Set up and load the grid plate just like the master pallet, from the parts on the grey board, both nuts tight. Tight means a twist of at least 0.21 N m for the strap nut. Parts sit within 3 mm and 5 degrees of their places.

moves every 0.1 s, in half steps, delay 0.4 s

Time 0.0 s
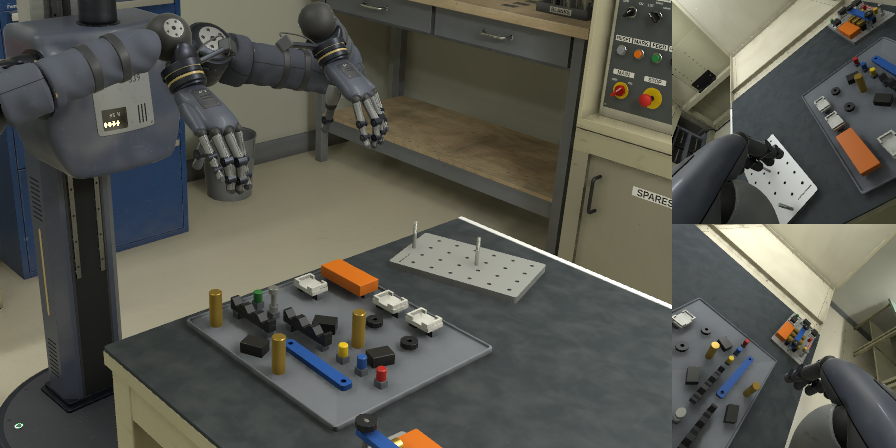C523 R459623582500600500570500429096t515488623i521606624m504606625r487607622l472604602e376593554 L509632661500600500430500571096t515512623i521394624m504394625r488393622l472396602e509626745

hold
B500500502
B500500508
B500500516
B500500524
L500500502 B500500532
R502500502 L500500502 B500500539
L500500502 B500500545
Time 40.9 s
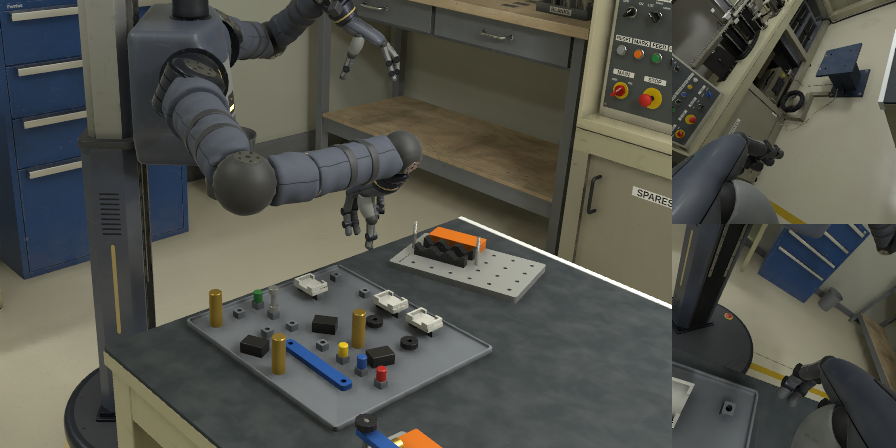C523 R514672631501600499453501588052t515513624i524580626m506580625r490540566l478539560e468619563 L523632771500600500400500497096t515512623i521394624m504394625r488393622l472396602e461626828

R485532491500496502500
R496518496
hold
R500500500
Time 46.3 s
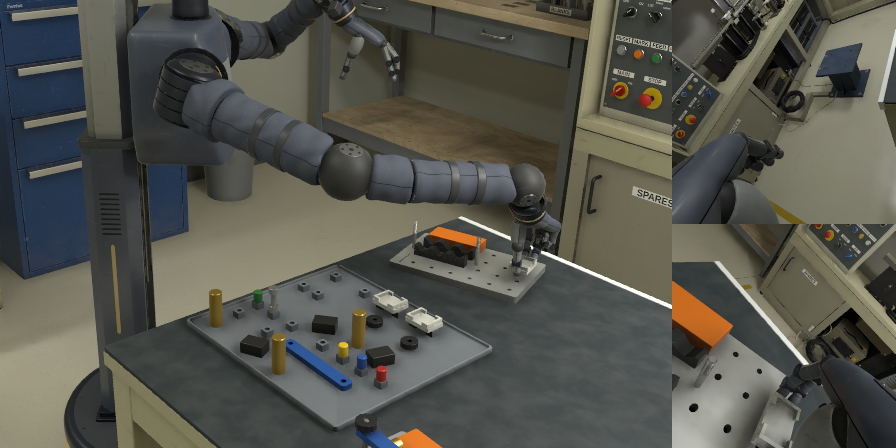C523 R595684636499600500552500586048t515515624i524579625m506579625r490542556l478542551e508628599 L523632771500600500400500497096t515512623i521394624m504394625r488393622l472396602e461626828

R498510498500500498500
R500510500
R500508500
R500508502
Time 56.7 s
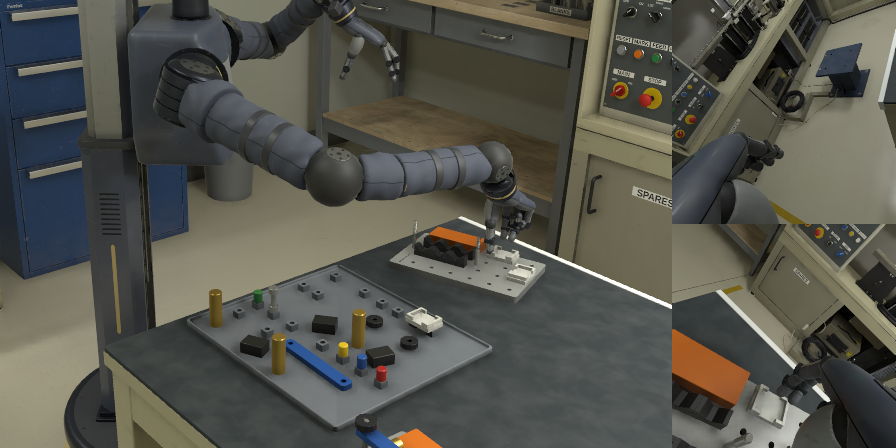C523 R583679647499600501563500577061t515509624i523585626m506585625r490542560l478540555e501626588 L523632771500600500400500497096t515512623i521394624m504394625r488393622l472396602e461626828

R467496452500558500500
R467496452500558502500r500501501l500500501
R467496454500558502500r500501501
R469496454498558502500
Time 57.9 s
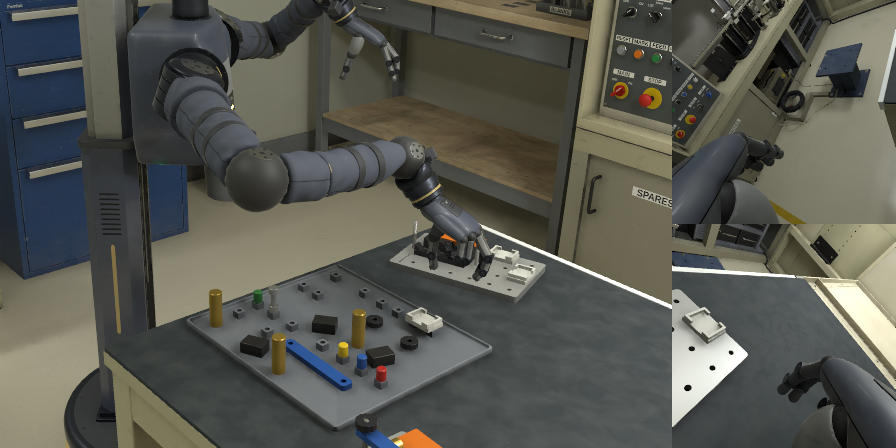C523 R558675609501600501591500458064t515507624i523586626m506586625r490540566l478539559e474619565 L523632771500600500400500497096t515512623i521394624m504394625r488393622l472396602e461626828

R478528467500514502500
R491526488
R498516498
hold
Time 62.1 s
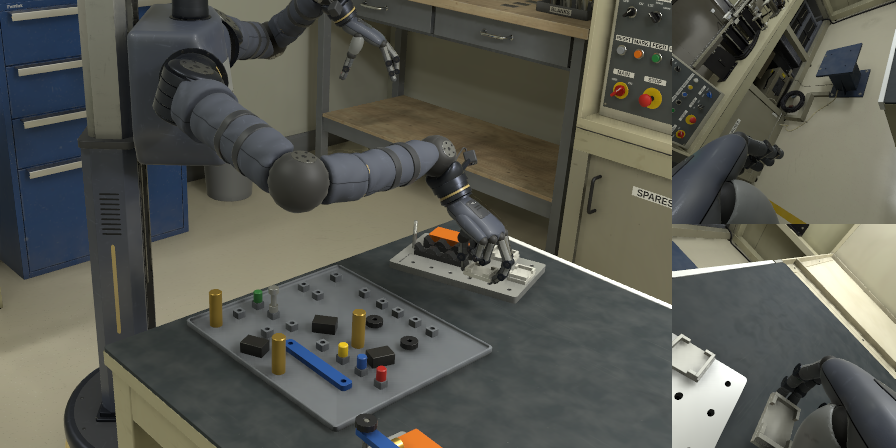C523 R573678617500600500582500443048t515515624i524579625m507579625r490542557l478542552e490623576 L523632771500600500400500497096t515512623i521394624m504394625r488393622l472396602e461626828

R502516502
R500504500
hold
hold
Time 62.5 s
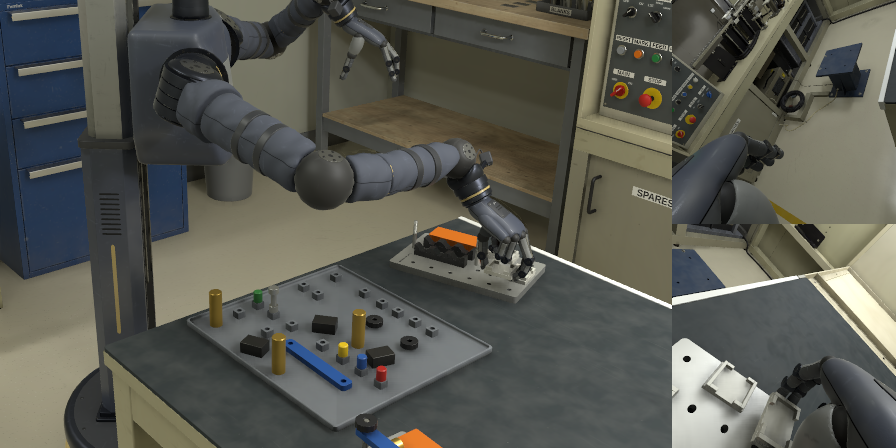C523 R582683626500600499585500448048t515515624i524579625m507579625r490543556l478542551e499626586 L523632771500600500400500497096t515512623i521394624m504394625r488393622l472396602e461626828

hold
R498504498
R498510500502498498500
R498512500
R498510498
R498508500
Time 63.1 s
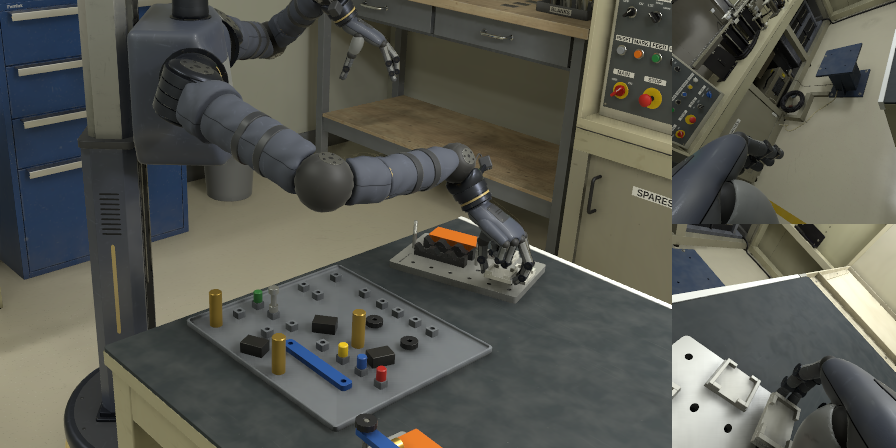C523 R582684626500600500585500448048t515515624i524579625m507579625r490543556l478542551e499627586 L523632771500600500400500497096t515512623i521394624m504394625r488393622l472396602e461626828

R500508500
R500510500
R500510500
R500506500
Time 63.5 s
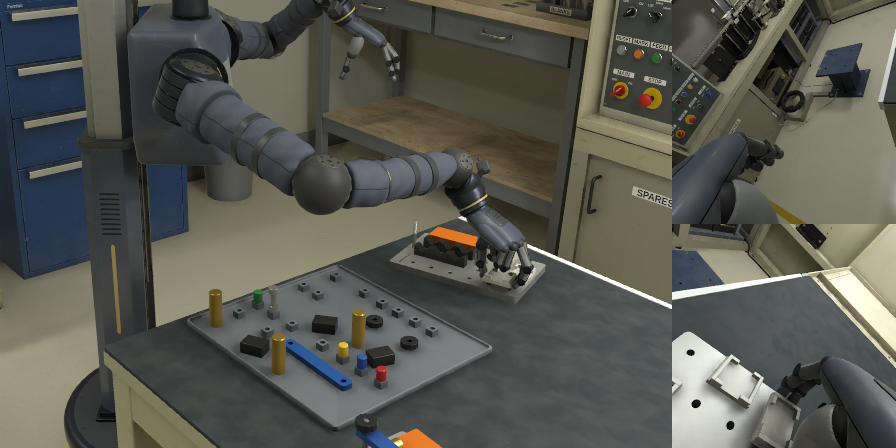C523 R582687626501600500586499448048t515515624i524579625m507579625r490543556l478542551e498629586 L523632771500600500400500497096t515512623i521394624m504394625r488393622l472396602e461626828

R500502500
hold
hold
Rt500514498i499493499m499492498
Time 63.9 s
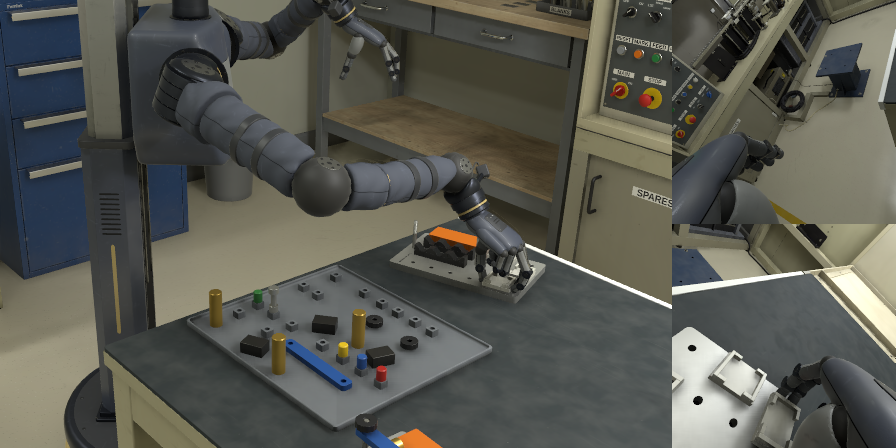C523 R582689626501600500586499448048t515515624i524579625m507579625r490543556l478542551e498630586 L523632771500600500400500497096t515512623i521394624m504394625r488393622l472396602e461626828

R500500500t500502500i500499500m500499500
R500498500t500499500i500501500m500501500
R500496500t500498500i500503500m500503500
R500486500t500497500i500504500m500504500
R498470498t500495500i500504500m500504500r500499501l500499501
R491450490t500497500i500502500r500499504e495470484
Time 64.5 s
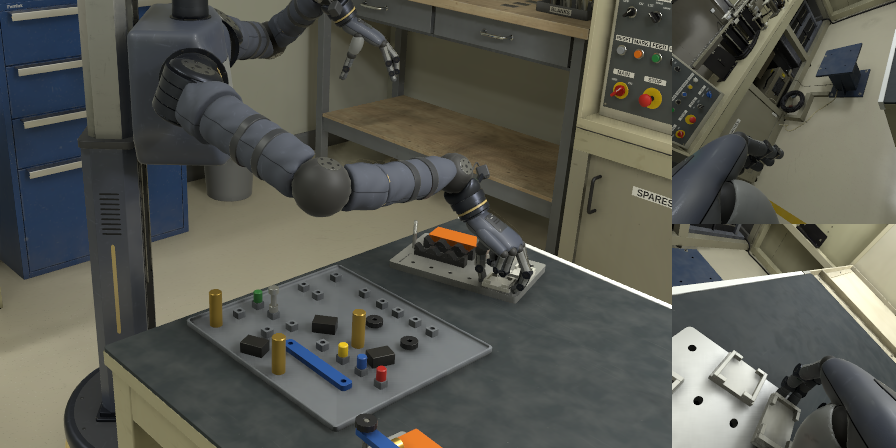C523 R582689626501600500586499448051t515514624i524579625m507579625r490543556l478542551e498630586 L523632771500600500400500497096t515512623i521394624m504394625r488393622l472396602e461626828

R481434481m500501500l501498505e487464475
R470436468r500499507l501499504
R464450462
R470466468r500499504l500500502
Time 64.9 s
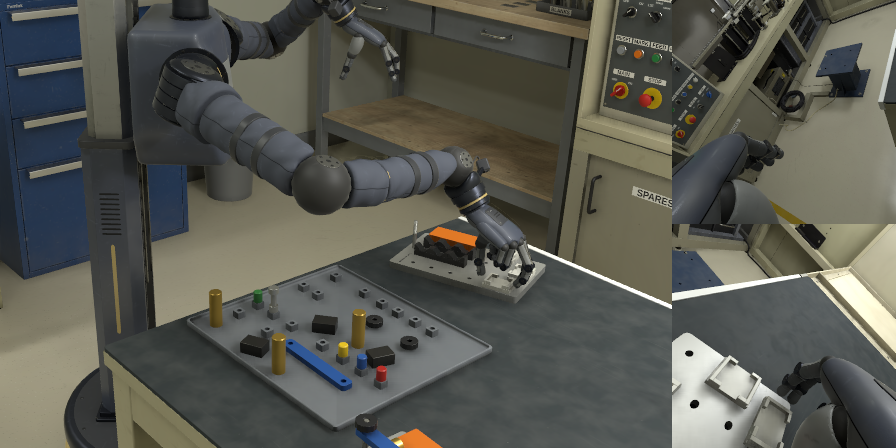C523 R582684625501600500586499448059t515510624i524584625m507584625r490542557l478541551e498628586 L523632771500600500400500497096t515512623i521394624m504394625r488393622l472396602e461626828

R483478479r500500502
R493490490r500500502l500500502
R498496498
Rl501500502
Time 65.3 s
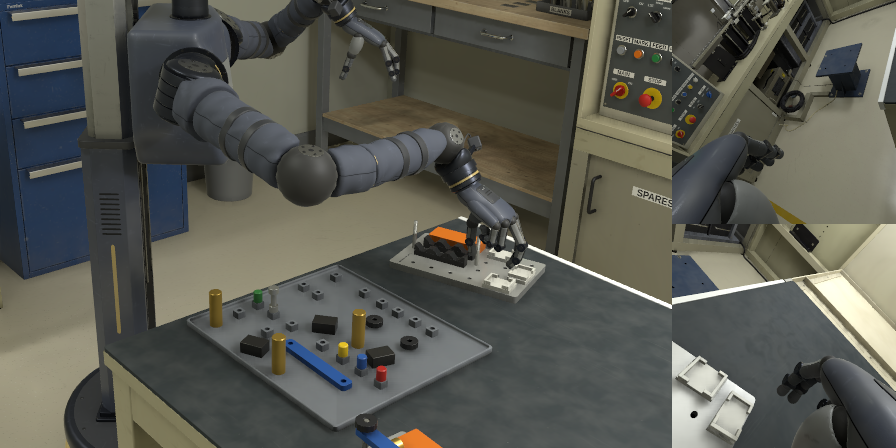C523 R574671618501600500586499448060t515509624i524584625m507584625r490541564l478540556e491621577 L523632771500600500400500497096t515512623i521394624m504394625r488393622l472396602e461626828

hold
hold
Rt500498501i499504501m499495499
Rt500491501i497511501m498479490
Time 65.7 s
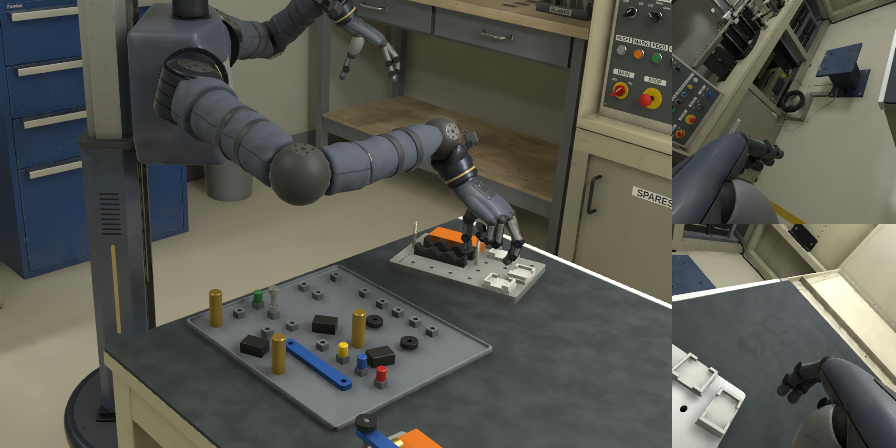C523 R574669616501600500586499448060t515509624i524584625m507584625r490541566l478539558e490620576 L523632771500600500400500497096t515512623i521394624m504394625r488393622l472396602e461626828

Rt500484500i494517500m499466472
Rt500483498i494515498m500468457
Rt500488498i495509498m502482466l500500501
hold
Rm500498493
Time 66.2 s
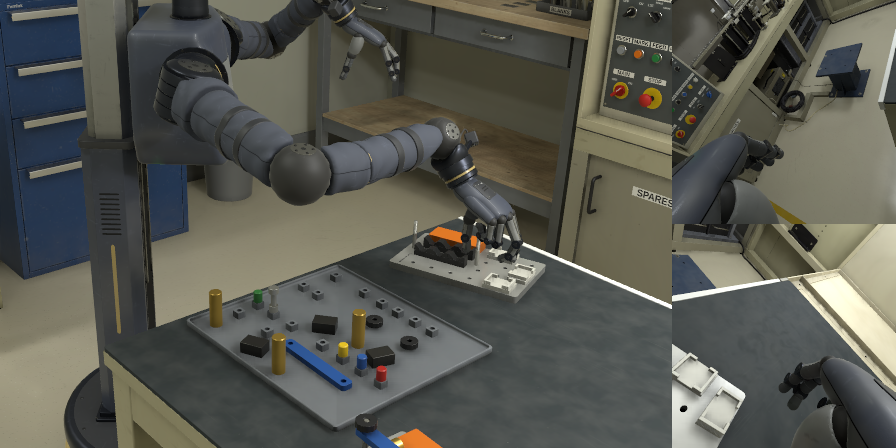C523 R574669616501600500586499448063t515503625i522593626m505569618r490541566l479539559e490620576 L523632771500600500400500497096t515512623i521394624m504394625r488393622l472396602e461626828

Rm500500495
R498500498t500506501i499496501
R489498489t500514501i499488501
R479494477500502500500t500515501i500488500
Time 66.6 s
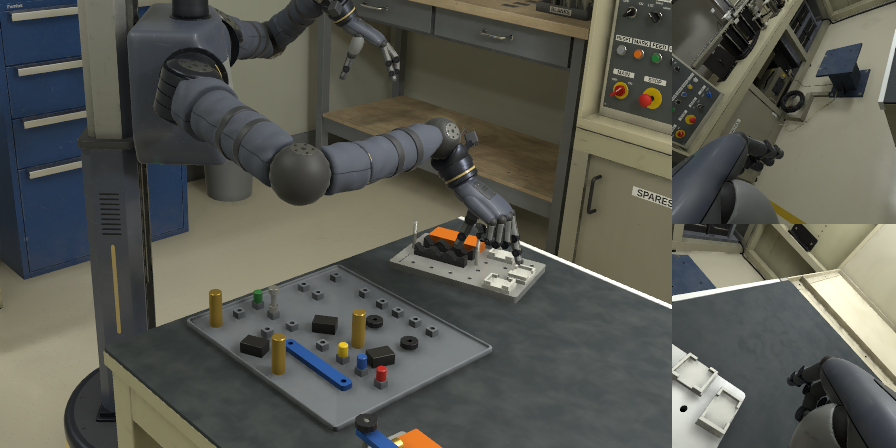C523 R574669616501600500586499448071t515488623i516604624m506543579r490541566l478539560e490620576 L523632771500600500400500497096t515512623i521394624m504394625r488393622l472396602e461626828

R462494458500506500500t500511500i500491499
R447498441500510500500t500510500i500491500
R432506426500518500500t500513500i500487500
R421510416500526502500t500513500i500488500
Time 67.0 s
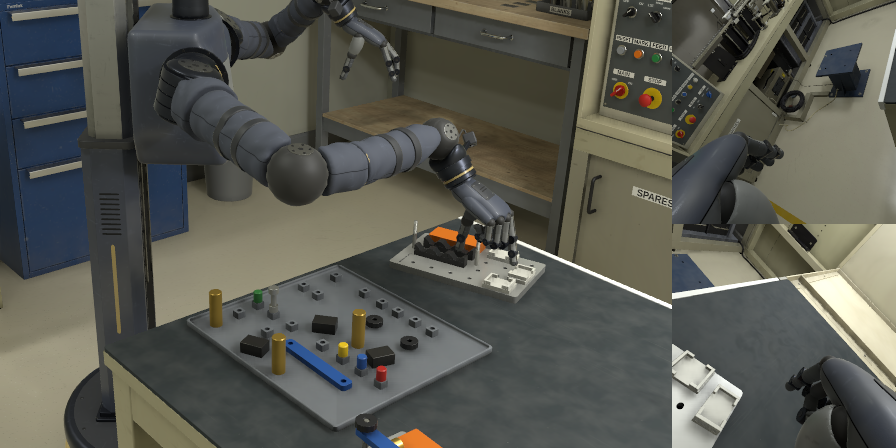C523 R572669615501600500586499448056t515498624i515594626m506543574r490541566l478539560e489620575 L523632771500600500400500497096t515512623i521394624m504394625r488393622l472396602e461626828

R417512413500534502500t500501500i500498500
R417514411500542502500t500505499i500495499m501500499r500500499l500500499
R417514411500544502500t500501500i500496500m501500500l501500500
R419514411500542502500t500503500
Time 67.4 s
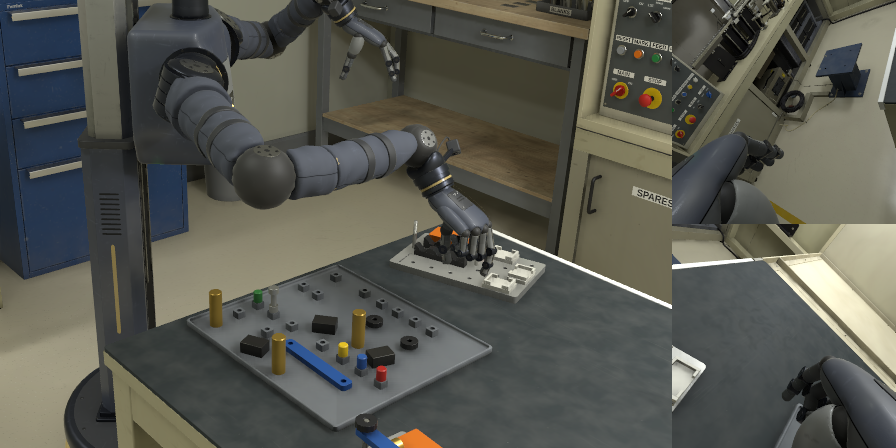C523 R557670598501600500577499437031t515515624i515578625m506543574r490541566l478539560e472618564 L523632771500600500400500497096t515512623i521394624m504394625r488393622l472396602e461626828

R421514414500536502500t500502500i500498500
R425518420500526502500t501512498i501489498m500500498r500500498l500500498
R438526433500518500500t500502500i500497500m499500500r500500501l500499500
R455532450498510500500t501508499i501492499m500500499r500500499l500500499
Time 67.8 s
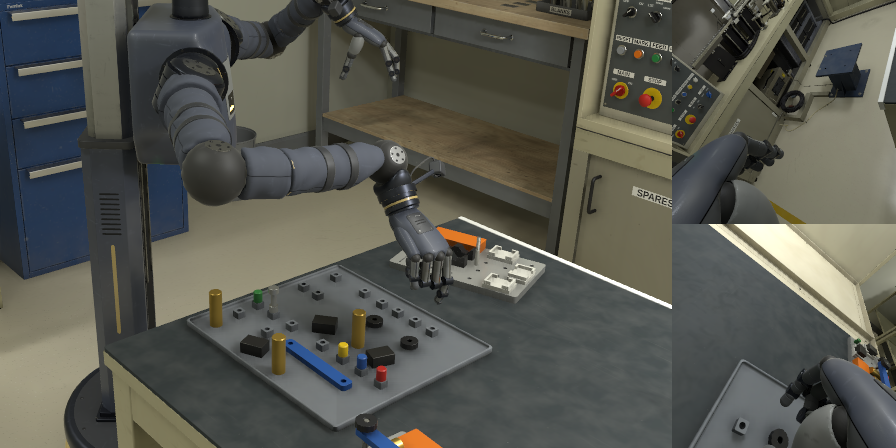C523 R539673578501600500553500415026t515518624i515574625m507543574r490540566l479539559e455613558 L523632771500600500400500497096t515512623i521394624m504394625r488393622l472396602e461626828

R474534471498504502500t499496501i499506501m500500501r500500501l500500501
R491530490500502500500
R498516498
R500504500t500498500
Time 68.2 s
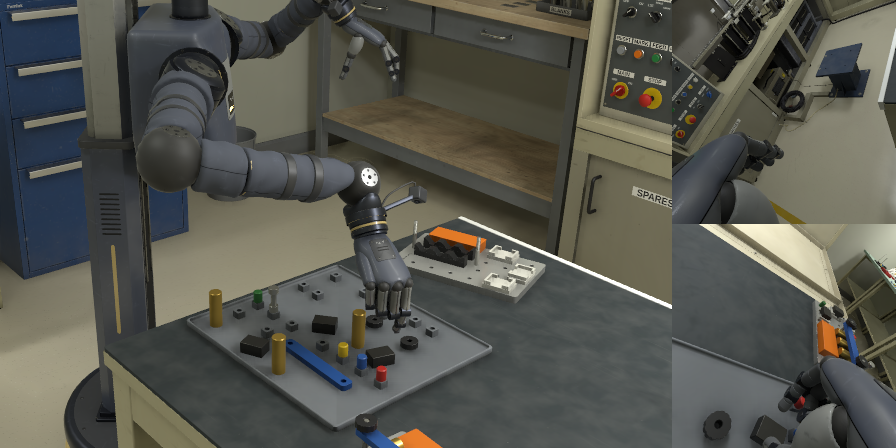C523 R526678564500600500540500408017t515524624i516568625m506543573r490540565l479539559e444609557 L523632771500600500400500497096t515512623i521394624m504394625r488393622l472396602e461626828

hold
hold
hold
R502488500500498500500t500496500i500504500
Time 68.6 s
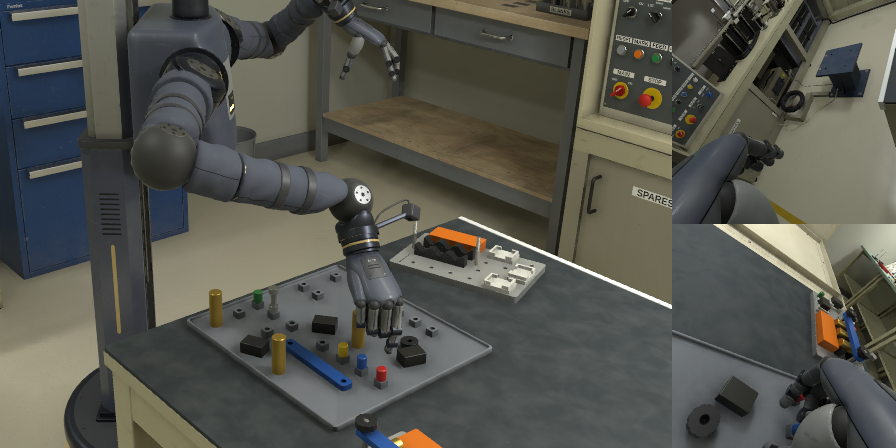C523 R524683561500600500539500408022t515521624i515573625m506543574r490540566l479539559e442608556 L523632771500600500400500497096t515512623i521394624m504394625r488393622l472396602e461626828

R504478500500494500500t500494500i500506500
R508476502500482500500
R514478503500468500500
R516484501500456500500e476494497
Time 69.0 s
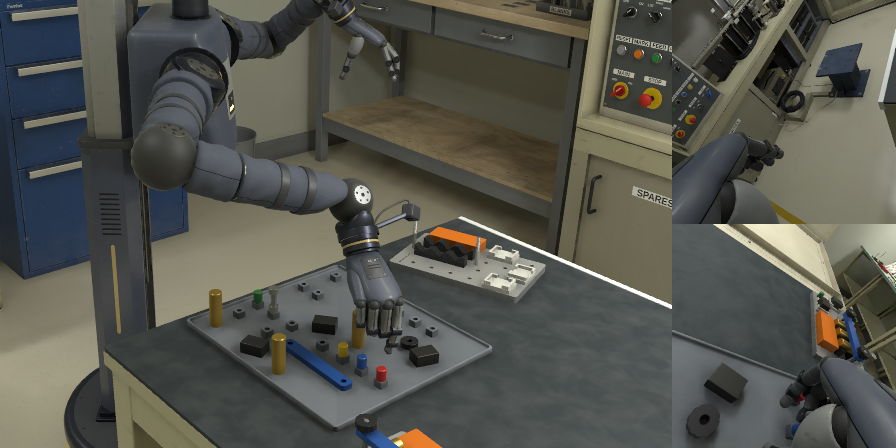C523 R524682561500600500539500408023t515520624i515574625m506543574r490540566l479539559e442608557 L523632771500600500400500497096t515512623i521394624m504394625r488393622l472396602e461626828

R516490501500448500500
R516492501500446500500
R514494501500444500500
R514496501500444500500
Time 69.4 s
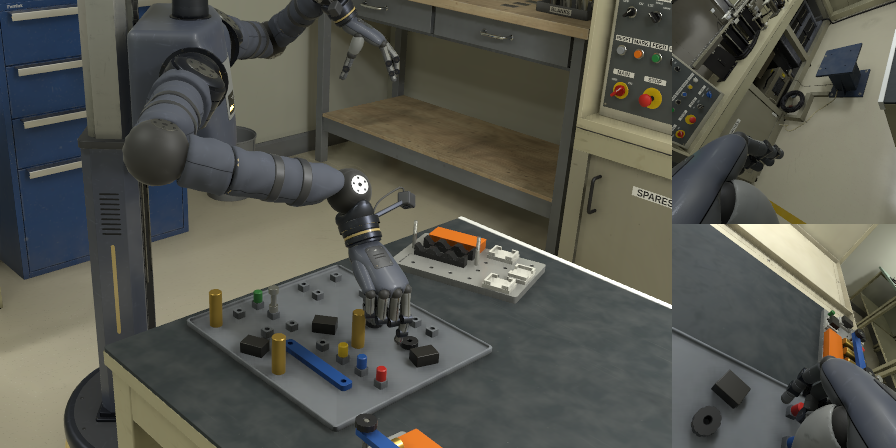C523 R526677562500600500555500417031t515515624i515579625m506543574r490540566l479539559e439606556 L523632771500600500400500497096t515512623i521394624m504394625r488393622l472396602e461626828

R512498499500444500500
R512500499502444498500
R514500499502444498500
R514500501500444500500
